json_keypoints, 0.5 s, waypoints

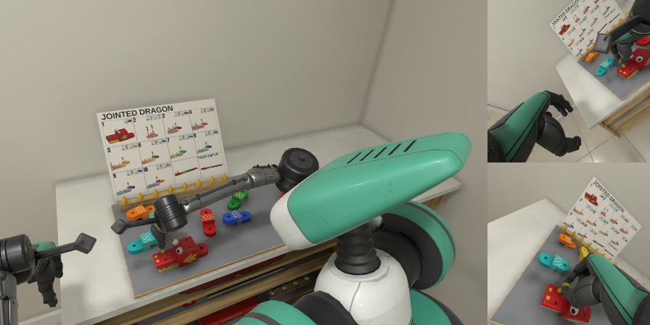R 568 149 86, 5 -2 -100, 93 -37 5, 0, tips 16 38 124, 17 54 125, 7 45 63, -10 43 56, -22 42 51. L 522 404 172, 0 0 -100, -94 34 0, 49, tips 15 -15 125, 24 -79 126, 6 -78 125, -10 -40 66, -21 -39 60. Base. Camera -4 438 726, 60 -60 -53, -68 -73 6
{"right": {"points": [561.5, 151.2, 206.2, 558.2, 152.3, 85.8, 576.8, 144.8, 86.9], "thumb": [15.5, 38.4, 123.7], "index": [16.5, 54.4, 125.0], "middle": [6.8, 45.2, 62.9], "ring": [-10.3, 43.4, 56.2], "little": [-21.7, 41.6, 51.2]}, "left": {"points": [521.9, 404.5, 291.8, 489.8, 415.6, 171.7, 554.3, 392.5, 171.9], "thumb": [15.1, -15.3, 124.5], "index": [23.5, -79.1, 125.5], "middle": [5.9, -78.5, 125.4], "ring": [-9.7, -40.3, 65.9], "little": [-21.2, -39.1, 59.7]}, "base": [0.0, 0.0, 0.000]}

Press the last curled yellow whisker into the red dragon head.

{"right": {"points": [562.0, 150.5, 226.3, 553.7, 153.3, 105.6, 582.1, 142.0, 107.3], "thumb": [15.7, 29.1, 123.7], "index": [15.6, 64.6, 124.9], "middle": [6.8, 45.0, 67.7], "ring": [-10.3, 41.7, 61.4], "little": [-21.3, 40.0, 55.8]}, "left": {"points": [521.8, 404.4, 292.0, 489.6, 415.6, 171.9, 554.5, 392.3, 172.1], "thumb": [15.2, -15.8, 124.5], "index": [23.5, -79.1, 125.7], "middle": [5.8, -78.3, 125.3], "ring": [-9.8, -39.7, 66.0], "little": [-21.0, -39.2, 59.5]}, "base": [-0.1, -0.2, 0.000]}
